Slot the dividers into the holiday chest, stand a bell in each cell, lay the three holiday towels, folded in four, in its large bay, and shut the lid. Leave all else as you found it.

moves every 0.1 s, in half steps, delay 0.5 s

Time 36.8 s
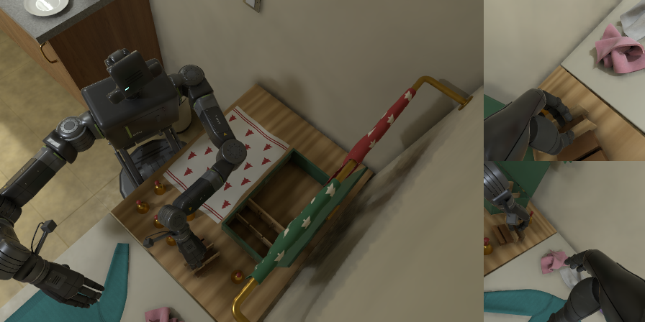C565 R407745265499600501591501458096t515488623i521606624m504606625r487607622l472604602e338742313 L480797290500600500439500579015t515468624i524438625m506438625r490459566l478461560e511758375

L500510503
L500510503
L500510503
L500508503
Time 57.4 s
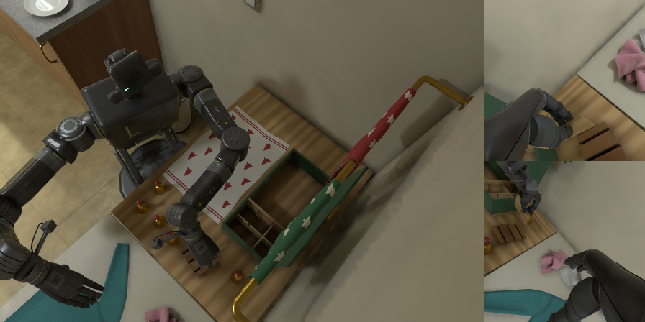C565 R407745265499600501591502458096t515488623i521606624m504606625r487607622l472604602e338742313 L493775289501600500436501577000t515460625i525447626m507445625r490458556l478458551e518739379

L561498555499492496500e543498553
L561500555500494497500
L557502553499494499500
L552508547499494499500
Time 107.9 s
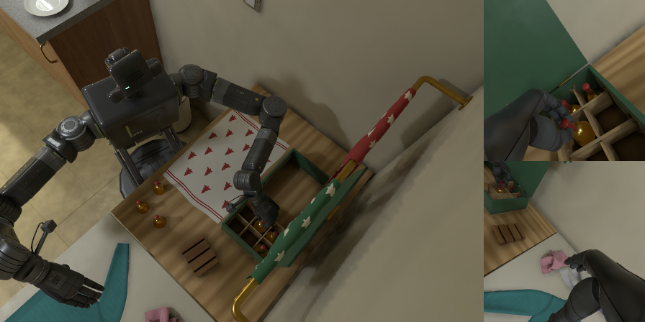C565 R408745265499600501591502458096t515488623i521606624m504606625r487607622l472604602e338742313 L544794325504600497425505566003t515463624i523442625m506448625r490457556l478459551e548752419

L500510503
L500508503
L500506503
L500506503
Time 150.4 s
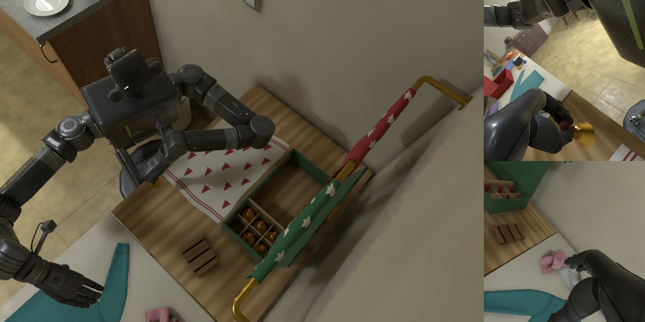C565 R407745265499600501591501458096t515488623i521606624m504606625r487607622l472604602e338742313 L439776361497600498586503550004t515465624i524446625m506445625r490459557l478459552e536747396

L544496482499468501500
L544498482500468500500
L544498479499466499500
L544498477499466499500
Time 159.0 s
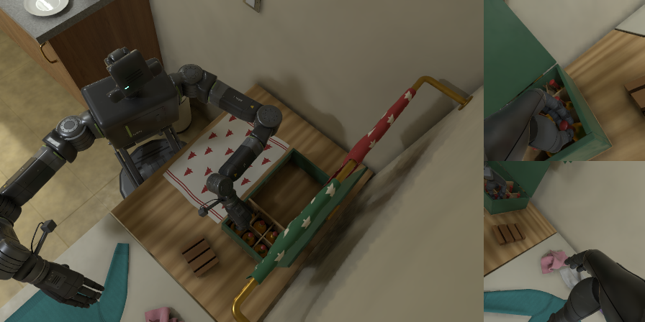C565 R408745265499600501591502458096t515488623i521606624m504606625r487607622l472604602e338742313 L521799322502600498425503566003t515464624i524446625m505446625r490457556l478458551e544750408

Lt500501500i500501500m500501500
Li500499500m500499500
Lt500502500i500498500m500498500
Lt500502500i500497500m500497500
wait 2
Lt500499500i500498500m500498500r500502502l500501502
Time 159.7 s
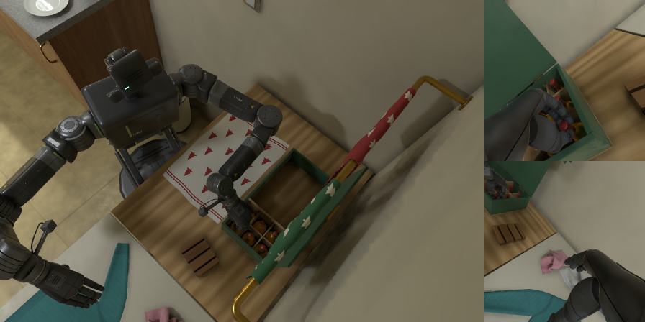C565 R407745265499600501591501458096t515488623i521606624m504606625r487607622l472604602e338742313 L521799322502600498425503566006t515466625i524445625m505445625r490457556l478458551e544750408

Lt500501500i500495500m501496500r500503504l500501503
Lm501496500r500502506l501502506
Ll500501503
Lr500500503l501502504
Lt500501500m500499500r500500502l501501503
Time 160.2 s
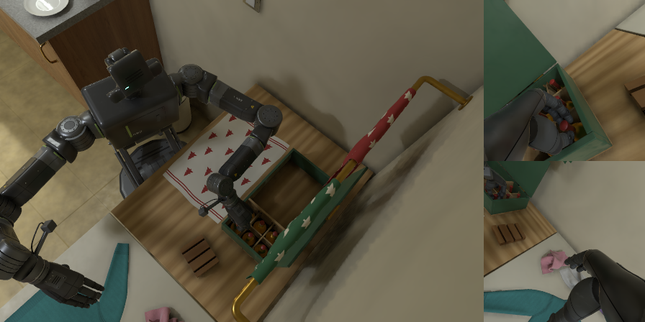C565 R407745265499600501591501458096t515488623i521606624m504606625r487607622l472604602e338742313 L521799322502600498425503566011t515468624i524442625m505442625r490457556l478458551e544750408

Lt500502500r500500502l501501503
Lr500500502
Lr500500502l500500501
Lr500500502
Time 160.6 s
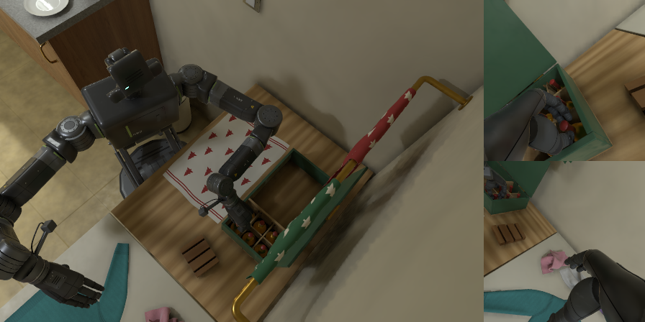C565 R408745265499600501591502458096t515488623i521606624m504606625r487607622l472604602e338742313 L521799322502600498425503566015t515468624i524438625m506438625r490460562l478460556e544750408

Lt500503500
hold
L500494503
L499478504
L496458507t501503501
L489442511
L481438518500504500500t500499500
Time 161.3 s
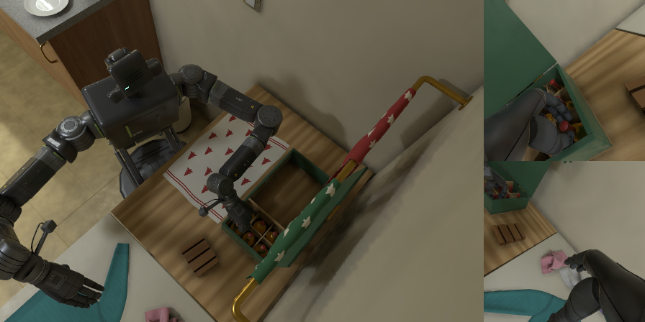C565 R408745265499600501591502458096t515488623i521606624m504606625r487607622l472604602e338742313 L521799322502600498425503566015t515468624i524438625m506437625r490460566l479461559e544750408

L474448522501510499500
L470464526503516500500
L471480528501524501500e508486520
L474490528501530501500
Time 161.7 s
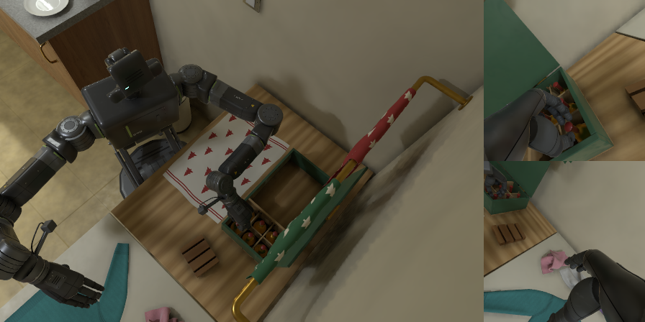C565 R407745265499600501591501458096t515488623i521606624m504606625r487607622l472604602e338742313 L520792323502600498425503566019t515471624i524438625m506437625r490460566l479461559e544747408

L476494526501532501500
L473494524501532501500
L474494522501530501500
L477496519501528501500
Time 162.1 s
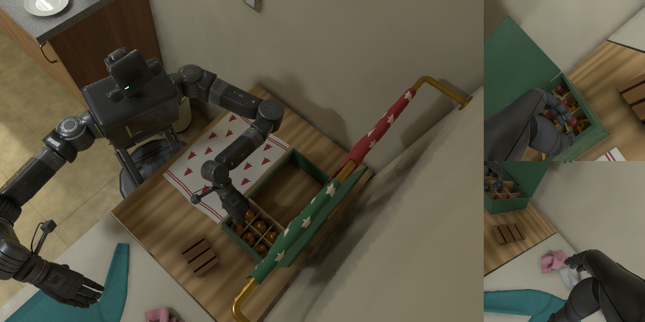C565 R407745265499600501591501458096t515488623i521606624m504606625r487607622l472604602e338742313 L514784328502600498433502574017t515470624i524438625m506437625r490460566l479461559e545743411

L483496517501520501500
L489498511501514501500
hold
hold
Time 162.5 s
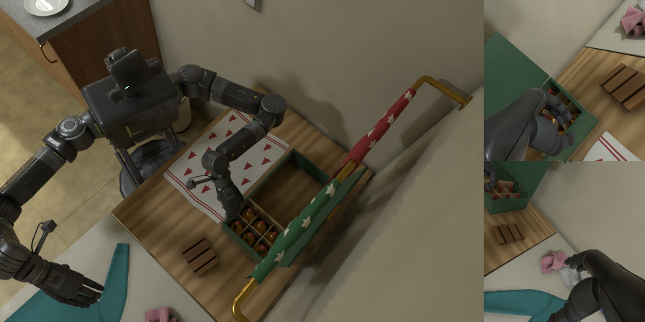C565 R408745265499600501591502458096t515488623i521606624m504606625r487607622l472604602e338742313 L509783333501600499451501587017t515470624i524438625m506437625r490460566l479461559e547743416

L500498503
hold
hold
R500492503 L500494503
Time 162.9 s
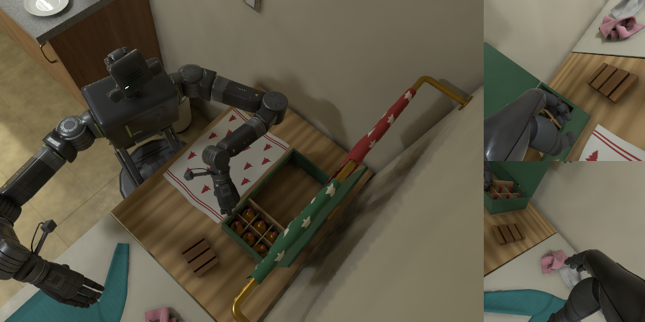C565 R407745265499600501591502458096t515488623i521606624m504606625r487607622l472604602e338742313 L506783335501600500461500592017t515470624i524438625m506437625r490460566l479461559e548744418

R500482506e507496499 L500486506e499502501
R500470506e510488499 L500472506e494500503
R500460506499500499500e510476502 L499460504499500499500e490492504
R499454504e511468503 L500452503e487482504
R499444504e516460502 L500446503e487476504
R501444504e517458500 L501446501e487474504
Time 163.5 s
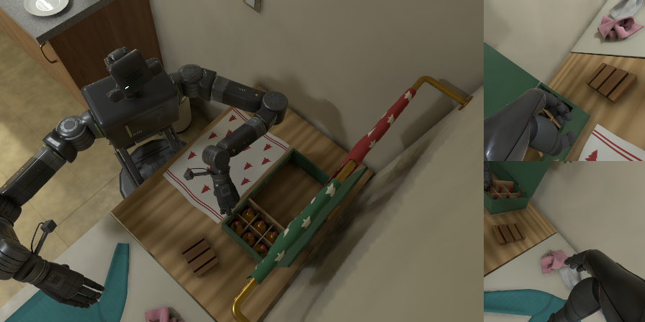C565 R407744265499600501591502458096t515488623i521606624m504606625r487607622l472604602e339742313 L506782335500600500461500592017t515470624i524438625m506437625r490460566l479461559e548744418

R501448501e514458503 L501450501e487470504
R501452501e510458504 L500454503e489466505
R500454503e507458504 L500456503e489468505
R501456504e507458504 L500456503e489468505
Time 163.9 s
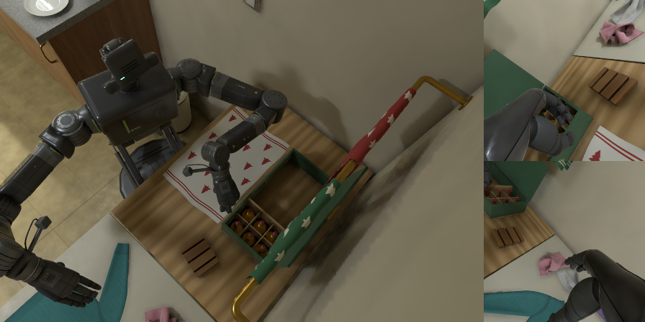C565 R407735266500600501590500457096t515488623i521606624m504606625r487607622l472604602e341735313 L505773335501600500461501592017t515470624i524438625m506437625r490460566l479461559e546740419

R501450501e507456504 L501452501e490466504
R503454503e508458503 L501454501e490468504
R503456503e508460503 L500456503e490468504
R501456501e506458503 L500456503e490466504
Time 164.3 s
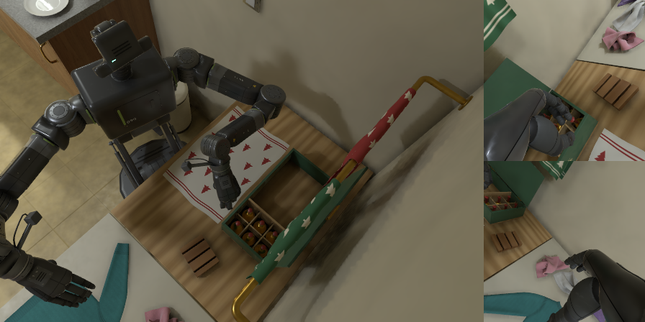C565 R407725266500600501591501458096t515488623i521606624m504606625r487607622l472604602e343726314 L505763335501600500461501592017t515470624i524438625m506437625r490460566l479461559e543733420

R500452503e507456504 L501454501e491466503
R500452503e508456503 L501454501e491468503
R501454501e510458502 L500454503e493468501
R501456501e508460500 L501456504e493470501
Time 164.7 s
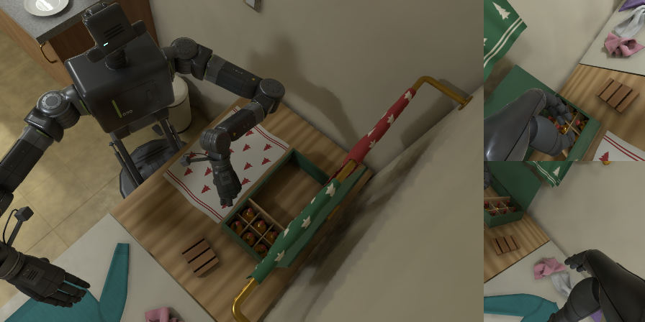C565 R407716266499600501591501458096t515488623i521606624m504606625r487607622l472604602e345717315 L505754335501600500461501592017t515470624i524438625m506437625r490460566l479461559e541726421

R503458503e508462500 L501460504e492474500
R501458504e508462500 L501458501e490474498
R501460504e508464500 L500460503501500501500e490476498
R500466503e506470500 L500468503e492482500
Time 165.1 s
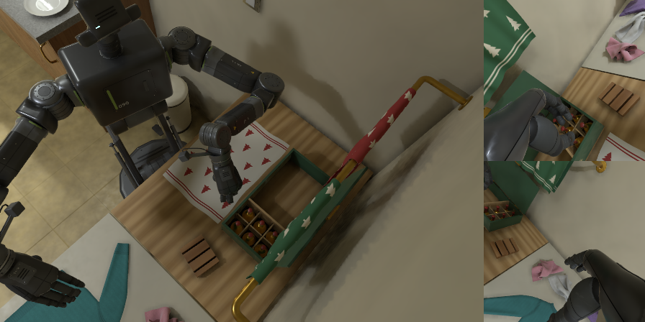C565 R407706266500600501590501457096t515488623i521606624m504606625r487607622l472604602e346708316 L506744335501600500461501592017t515470624i524438625m506437625r490460566l479461559e539719421

R500480503501500501500 L500482503e493496498
L500492503e494508497
Le497510497
R501494504
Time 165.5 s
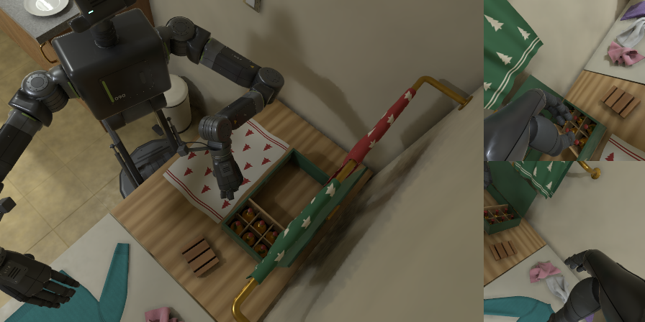C565 R407698265499600501591501458096t515488623i521606624m504606625r487607622l472604602e348700316 L506736335501600500461500592017t515470624i524438625m506437625r490460566l479461559e537714421

hold
hold
hold
B498502506
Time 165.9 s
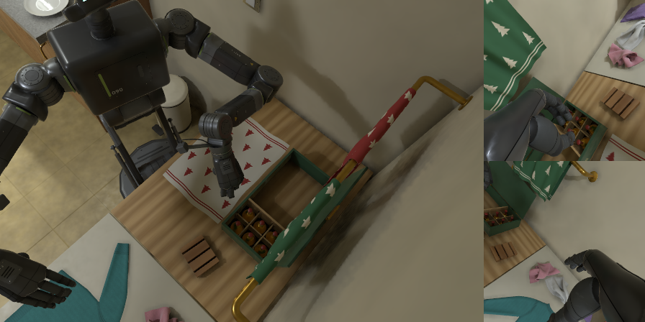C565 R407695265499600502591502458096t515488623i521606624m504606625r487607622l472604602e348698316 L506733335500600501461499592017t515470624i524438625m506437625r490460566l479461559e536714420

B493506520
B486512538
B480516552
B477518560
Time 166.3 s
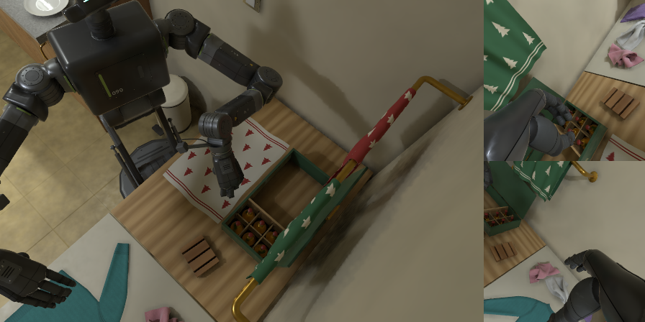C565 R407695265499600502591502458096t515488623i521606624m504606625r487607622l472604602e349698316 L506733335500600500461500592017t515470624i524438625m506437625r490460566l479461559e536714420

B478518560
B481516553
B485512540
B492507522
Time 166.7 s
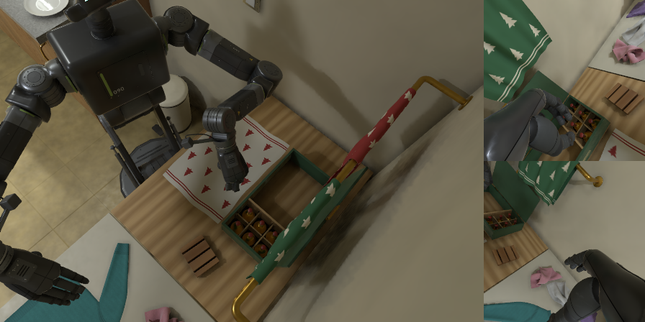C565 R420695269499600502594502465096t515488623i521606624m504606625r487607622l472604602e361698316 L513733346500600501454499589017t515470624i524438625m506437625r490460566l479461559e537714440

hold
hold
hold
hold
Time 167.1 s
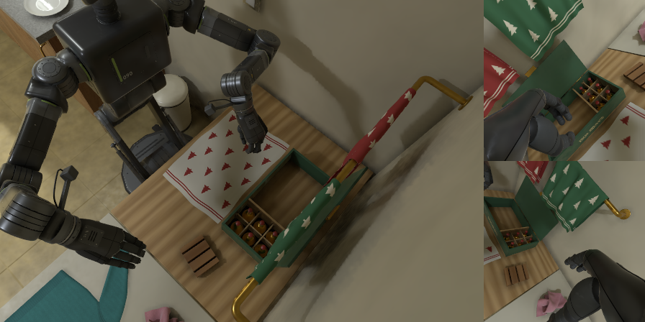C565 R448694286498600501598502481096t515488623i521606624m504606625r487607622l472604602e380698320 L526733377500600500440500580017t515470624i524438625m506437625r490460566l479461559e534714469

hold
hold
hold
hold
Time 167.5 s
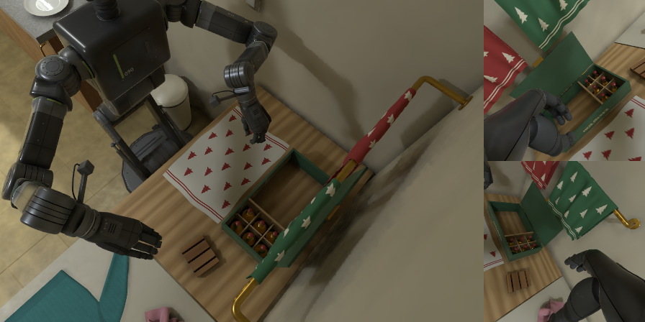C565 R451695287498600501599502483096t515488623i521606624m504606625r487607622l472604602e381698320 L527733380500600501438500578017t515470624i524438625m506437625r490460566l479461559e534714471

hold
hold
Li500499500
Lt500505501i500492502m500497501r500501501
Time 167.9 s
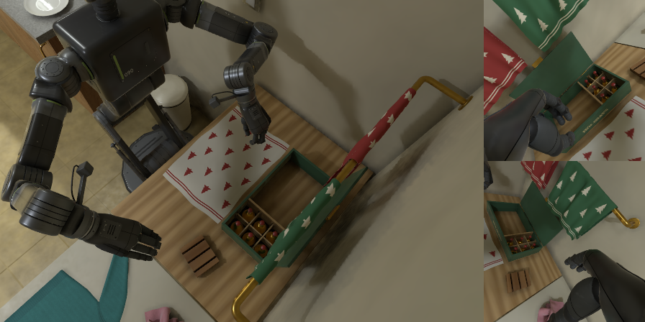C565 R451695287499600501599502483096t515488623i521606624m504606625r487607622l472604602e381698320 L527733381500600500438500578017t515470624i524438625m506437625r490460566l479461559e534714471

Lt500518503i499479503m500485503r500501515l501502506
Lt500533501i499465501m499475503r498488541l500498529
Lt500535498i497466497m498464500r496455553l497473547
Lt500526496m498474498r497441540l493443539
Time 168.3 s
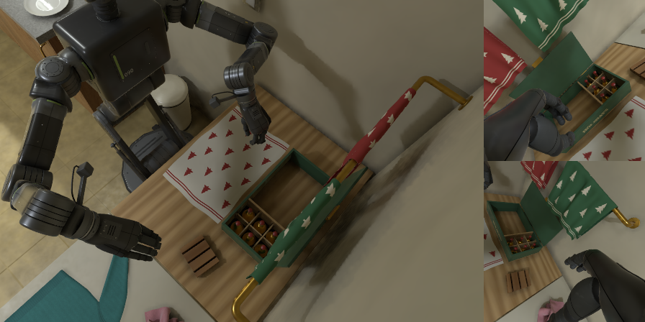C565 R451695287499600501599502483096t515488623i521606624m504606625r487607622l472604602e381698320 L527733380500600501438500578017t515470624i524438625m506437625r490460566l479461559e534714471

Li498491497m499481497r499446515l494442516
Lr501475500
Lr501487498l500487495
Li500497499l499492496
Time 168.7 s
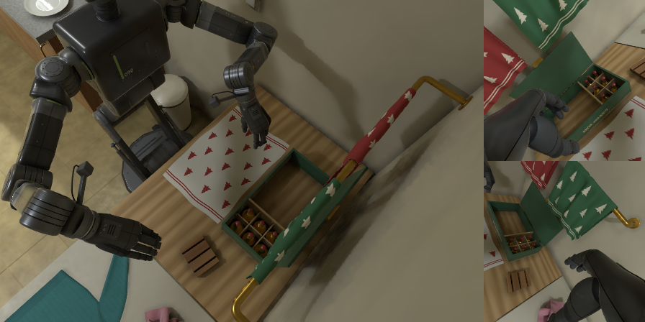C565 R451695287499600501599502483096t515488623i521606624m504606625r487607622l472604602e381698320 L527733380500600501438500578076t515499626i523403627m505412628r488449607l479459589e534714471

hold
Ll499495497e488534486
L499498503e475566475
Le465576465
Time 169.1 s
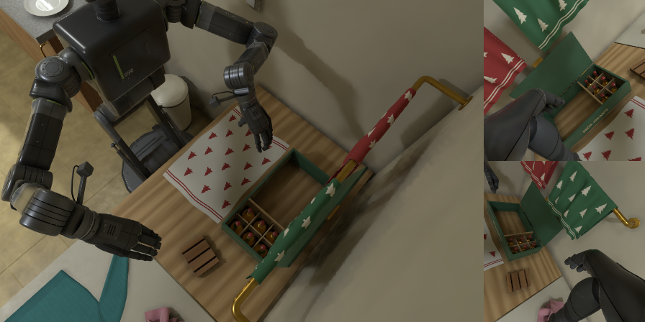C565 R451695287499600501599502483096t515488623i521606624m504606625r487607622l472604602e381698320 L527733380500600501438500578096t515512623i521398625m504394625r487397622l473402605e534714471

Le461570462
Le455568459
Le450564454
Le447558454
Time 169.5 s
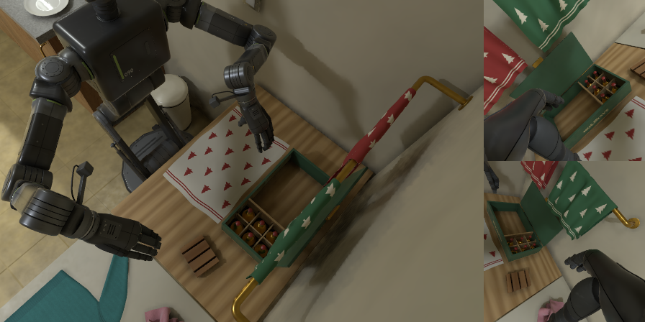C565 R451695287499600501599502483096t515488623i521606624m504606625r487607622l472604602e381698320 L527733380500600500438500579096t515512623i521395624m504393625r488393622l472398603e531721468

Le444552451
Le441544450
Le458528466
hold
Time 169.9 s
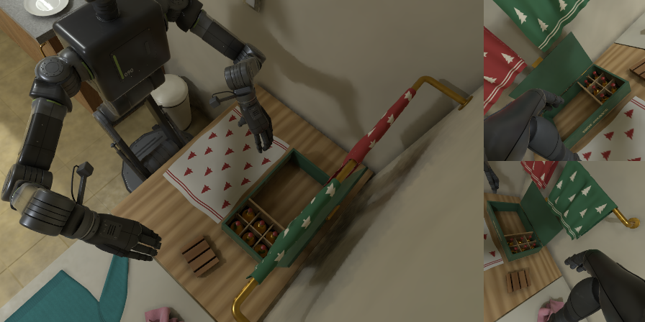C565 R451695287499600501599502483096t515488623i521606624m504606625r487607622l472604602e381698320 L527733380500600500438500578096t515512623i521395624m504393625r488393622l473399604e522735460

hold
R502498508m500499500 L500500504t500498501i500501501m500502500r500502500l499498499
R504510523500496500500t500501500i500499500r500499500 L500504504500506500500t500499500i500501500m500501500r500501500l499497499
R506524540500492500500t500502501i500498501m500498500r500498500l500498501 L500512504500510500500t500498501m500502500r500502500l499498499e510502518
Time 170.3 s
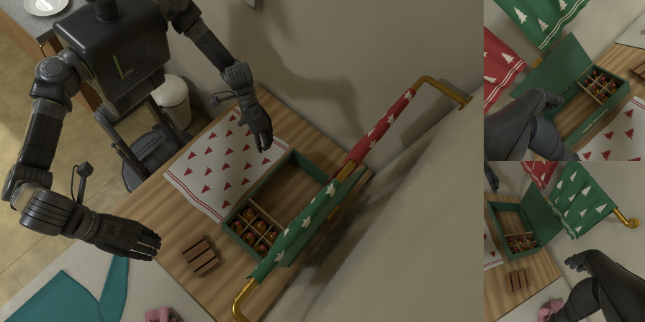C565 R451695287499600501599502483096t515488623i521606624m504606625r487607622l472604602e381698320 L527733380500600500438500578096t515512623i521395624m504393625r488393622l473399604e511744451

R510540560500488500500t500509503i500494502m500496501r500498500 L502520504500516500500e517500532
R514548572500486500500t500502501i500498501m500497500r500497500l500498501 L500524504500520500500t500498501i500502501m500503500r500502500l500501501e519500540
R514550579500484500500 L501526506498522501500i500502501e513506536
R514550579500484500500t500499500i500499500m500499500r500498500 L503528505498520501500t500498501i500503501l500501500
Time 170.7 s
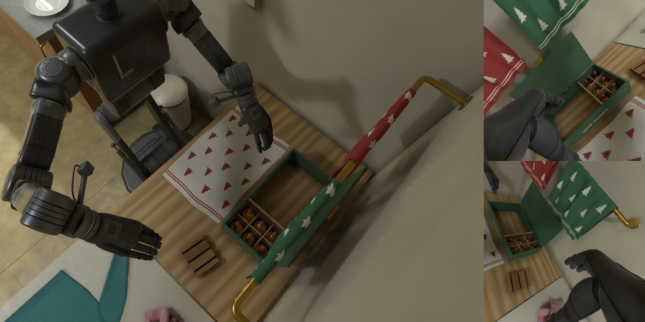C565 R452696289499600501599502484096t515488623i521605624m504606625r487607622l472604602e381699320 L527733380500600501439500579096t515511623i521396625m504395625r488395622l472398604e511744452

R514550579500486500500t500504501i500499500r500498500l500499501 L503528505498520501500t500496501i500503501r500502500l500501501
R515552578502486499500t500513502i500495501m500497500r500497500l500498501 L502528504500522500500t500492502i500504501m500501500r500504500l500501501
R516552580502484499500t500502500i500499500m500500499l500499501 L502528504500522500500t500499500i500501500m499500500
R516550580500484500500t500510501i500494501m500497500r500497500l500497502 L500528504500520500500t500498500i500501500m500501500r500503500l500502501
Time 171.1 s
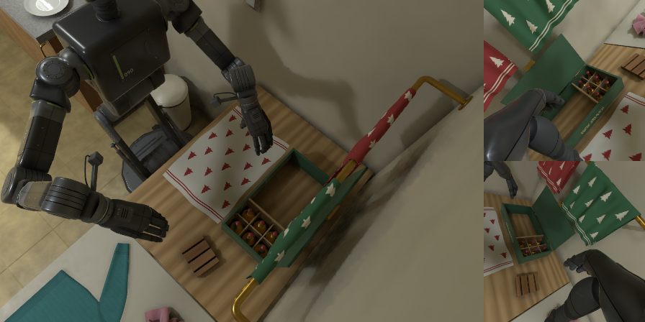C565 R455705302498600501600502494095t515492624i521602626m504602625r488603622l472602603e376706321 L527739381500600501450499587096t515509624i521397625m504397625r488397622l472398604e514745459

R516548580500484500500t500495498i500501499l500502499 L500528504498520501500t500503499i500499499m500502500r500501500
R516550580500484500500t500503500i500499500m500497500r500497500l500497501 L503526505498522501500t500501500m500501500r500503500l500501501
R517550577500484500500t500515500i500493501m500494500 L503526505500522500500t500495501i500502500m500502500
R517550577500484500500t500499500i500497500m500496500r500497500l500497502 L501526506500520500500t500497500i500504500m500505500r500503500l500501501
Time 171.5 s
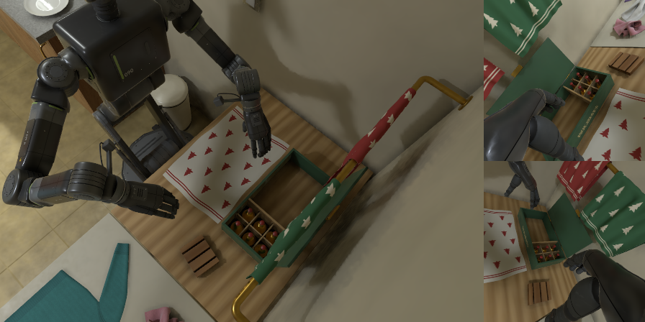C565 R458717318499600501600501505084t515501626i521598626m504600625r488600622l472600604e373713323 L528745381500600501464499593089t515503626i521401626m504398625r488400622l472401605e514747463

R516550580502484499500t500504500i500498500m500498500 L500526504500520500500i500505500
R515550581502486499500t500492499i500505499m500498500r500498500l500499500 L500526504500520500500t500500499m500505500r500503500l500502501
R515552581500484500500t500495499i500503499m500499500r500498500l500499500 L498526505500522500500t500499499i500502500m500504500
R516552580500484500500t500505500i500496500m500496500r500497500l500498501 L499528507498522501500t500497500i500503500m500504500r500503500l500501501
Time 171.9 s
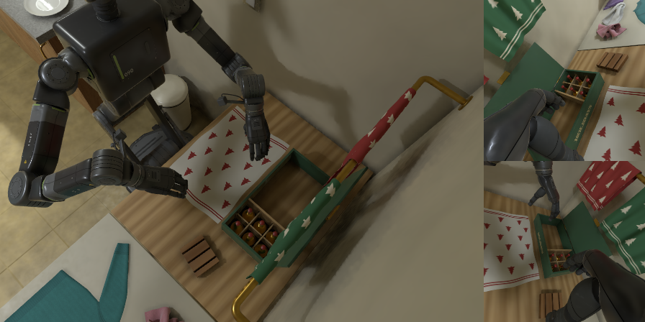C565 R462728334498600500599502516078t515503626i521596626m504597625r488597622l472596606e374720324 L528751381500600501479499598090t515505625i521401625m504399625r488403622l472403606e514749467

R517550577500484500500t500498499i500500499m500498500 L501528506497522499500t500497500m500503500
R515552578500484500500t500501500i500496500m500497500r500497500l500498501 L502528504500520500500t500496500r500503500l500502501
R514550579500484500500t500500499i500499500 L502526504500520500500t500499500i500501500m500502500r500501500
R512550580500486500500t500512500i500493501m500496500r500497500l500497501 L500526504500522500500t500497500i500503500m500504500r500503500l500503501
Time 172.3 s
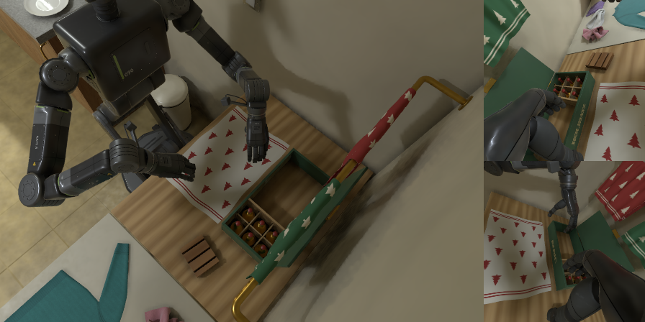C565 R466739350498600500596502527077t515503625i521596626m504594625r488595622l472594607e378726327 L528757382500600501494499600081t515501625i521406626m504405625r488406622l472405607e514750470

R514550579500486500500t500500499i500499500m500498500 L500528504500522500500i500502500m500501500
R514550579500484500500t500503500i500499500m500498500r500497500l500497501 L500528504500520500500t500499500m500502500r499501500l500501500
R514550576499484498500t501513499i500493500m500494500 L502526504500520500500t500501500r499503500l500501500
R515552578501484497500t500501500i500498500m500497500r500497500l500497501 L500526504500522500500t500496500i500502500m500502500r500504500l500503501
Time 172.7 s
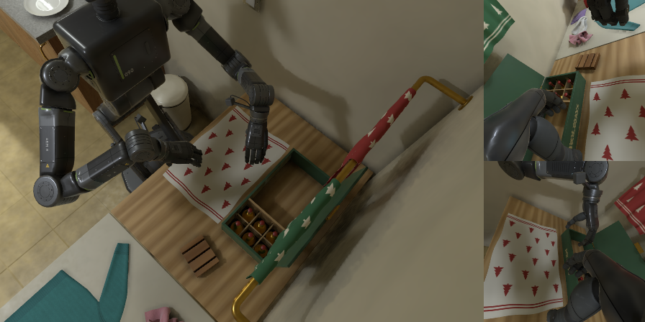C565 R470750366498600500592502538073t515503625i521592626m504591625r488591622l472593608e384734330 L528763382500600501509499600074t515497625i521409626m504408625r488409622l472407608e513751472

R515554578502484499500i500498500 L499528503498522501500t500499500m500502500r500501500
R516556575500484500500t499493500i500503499 L498532501498520501500t500497500i500504500m500505500r500503500l500503500
R515558569500486500500i500501500r500499500 L500538500500520500500t500497500i500504500l500502500
R512562564500486500500t500501500i500499500m500497500r500497500l500499500 L503544501499520498500i500504500m500504500r500504500l500502500
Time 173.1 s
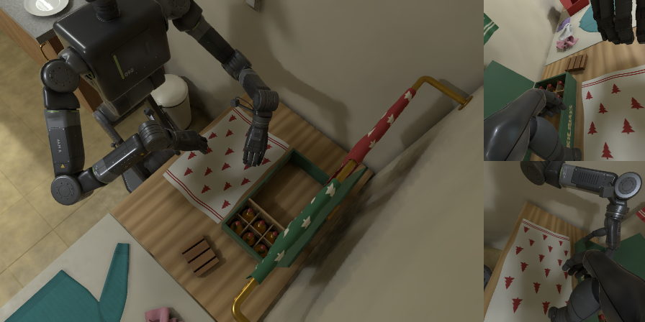C565 R474761382498600499588502548062t515511624i521588626m504587625r488588621l472590609e392742336 L528769383500600501525499597071t515496625i521411626m504411625r487411622l472410608e513751473

R509568559499484498500t500501500i500499500m500499500l500498500 L504550498499520498500t500497500i500503500
R509572554499484498500t501509500i500496500m500498500r500496500l500497499 L502558495500520500500t500497500i500503500m500503500r500503500l500502500
R509574550502484499500t500502500i500499500m500498500r500498500l500500499 L501564493500520500500t500497500l500502500
R508578548502484499500t500502500i500496500m500496500r500497500l500497500 L500572496500520500500t500496500i500503500m500503500r500503500l500503500
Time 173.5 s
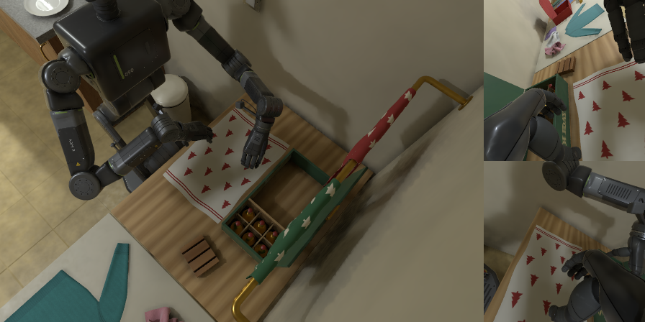C565 R478773397498600500582502558062t515509624i521587625m504585625r488586621l472588610e398750343 L528776383500600500540500592064t515494625i521414625m504415625r487414622l473414609e513751472

R507582542499484498500i500496500 L499574498500518500500t500501500i500501500m499500500
R507582537499486498500t500501500r500498500 L499574498500516500500t500496500i500503500m500502500
R506576531502488499500t500502500i500499500 L499570498499514498500t500499500i500501500m500501500
R504566525502492499500t501511499i500496499m500497499 L501562497499512498500t500498500
